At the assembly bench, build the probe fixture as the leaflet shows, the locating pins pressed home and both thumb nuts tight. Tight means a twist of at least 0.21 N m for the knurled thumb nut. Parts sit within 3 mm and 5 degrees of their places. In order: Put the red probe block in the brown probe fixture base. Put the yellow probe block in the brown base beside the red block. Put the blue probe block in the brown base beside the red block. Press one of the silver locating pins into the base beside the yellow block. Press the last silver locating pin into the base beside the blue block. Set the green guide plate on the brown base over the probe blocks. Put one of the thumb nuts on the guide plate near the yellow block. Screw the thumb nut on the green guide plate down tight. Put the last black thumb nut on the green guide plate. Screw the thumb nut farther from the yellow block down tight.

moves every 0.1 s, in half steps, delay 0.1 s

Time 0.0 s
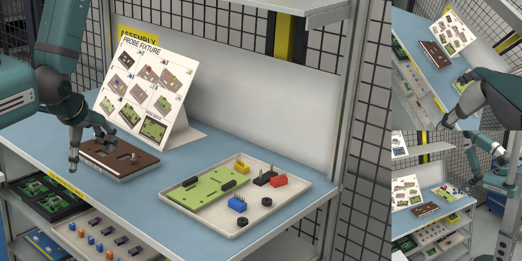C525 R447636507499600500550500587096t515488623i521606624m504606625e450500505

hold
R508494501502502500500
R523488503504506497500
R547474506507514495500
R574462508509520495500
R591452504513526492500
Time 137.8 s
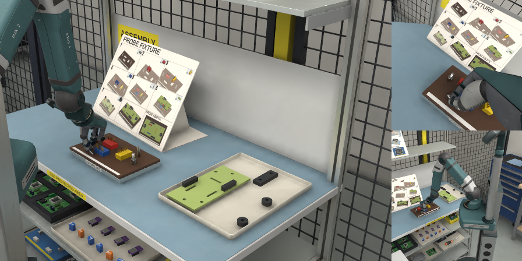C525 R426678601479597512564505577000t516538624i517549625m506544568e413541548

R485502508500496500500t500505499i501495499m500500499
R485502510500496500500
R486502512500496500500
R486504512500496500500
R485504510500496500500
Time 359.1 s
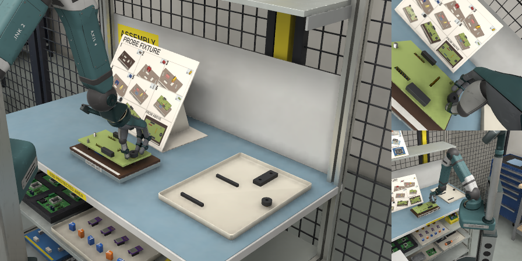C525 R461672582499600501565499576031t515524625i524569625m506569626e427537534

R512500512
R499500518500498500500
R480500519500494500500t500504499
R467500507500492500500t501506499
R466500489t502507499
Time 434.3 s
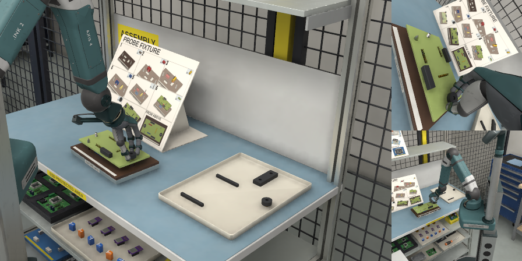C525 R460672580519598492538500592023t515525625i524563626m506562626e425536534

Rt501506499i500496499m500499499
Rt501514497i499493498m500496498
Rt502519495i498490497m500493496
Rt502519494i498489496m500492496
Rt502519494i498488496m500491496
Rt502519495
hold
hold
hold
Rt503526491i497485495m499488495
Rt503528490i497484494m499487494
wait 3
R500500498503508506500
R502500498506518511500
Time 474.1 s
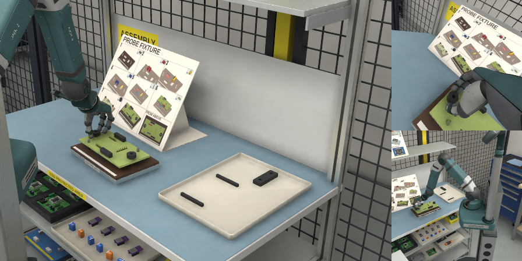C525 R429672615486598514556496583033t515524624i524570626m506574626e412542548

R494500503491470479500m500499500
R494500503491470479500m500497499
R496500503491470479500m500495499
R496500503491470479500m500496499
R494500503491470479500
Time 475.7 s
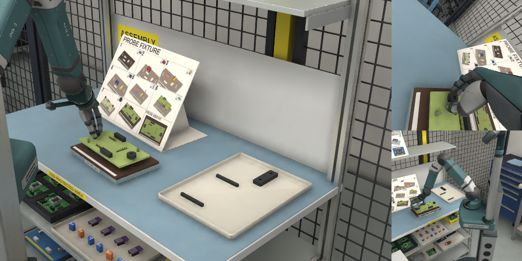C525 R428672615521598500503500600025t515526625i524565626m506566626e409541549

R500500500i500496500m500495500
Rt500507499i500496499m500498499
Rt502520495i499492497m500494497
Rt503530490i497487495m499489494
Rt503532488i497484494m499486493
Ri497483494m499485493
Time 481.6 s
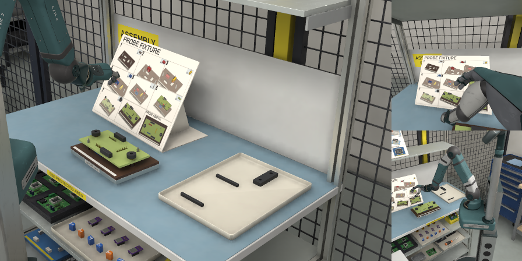C525 R430635620475569568585483549070t515504624i524589626m506589625e406527531

hold
hold
hold
hold
hold
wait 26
done
